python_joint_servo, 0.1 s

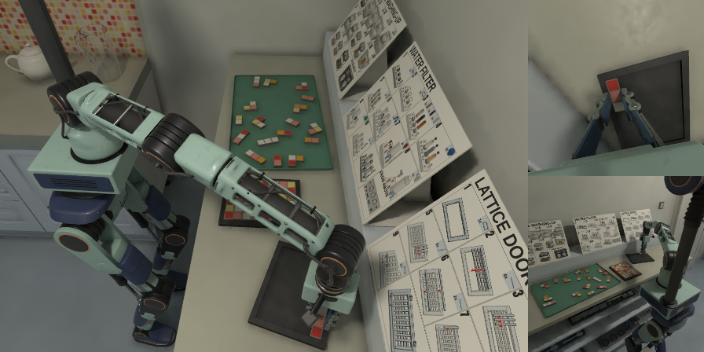R joints 38 76 21 34 -21 73 -100, 624 -368 35, 0 0 -100, -96 27 0, 24. Torso joints 403. Base. Camera 515 -697 835, -4 69 -73, 100 7 1
arm.servo_j([0.656, 1.319, 0.365, 0.586, -0.371, 1.275, -1.744])
arm.gripper.move(0.024)
torso.move(0.403)
base.move(0.000, 0.000, 0.000)

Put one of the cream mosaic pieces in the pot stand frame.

arm.servo_j([0.653, 1.332, 0.365, 0.561, -0.371, 1.286, -1.749])
arm.gripper.move(0.018)
